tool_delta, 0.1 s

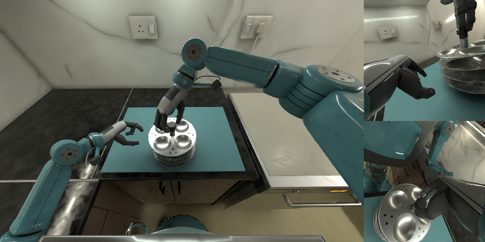R -34 320 272, -1 100 0, -76 -1 -65, 35, tips 15 22 124, 24 72 125, 6 72 125. L -186 426 298, 58 79 22, -24 42 -87, 25, tips 16 -19 125, 16 -74 126, 6 -43 74. Base. Head 0 48. Camera 510, 0 74 67, 100 0 0

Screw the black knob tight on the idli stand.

R499500500501500450499t500500500i500500500m500499500 L500500500500500500499t500500500i500500500m500499500
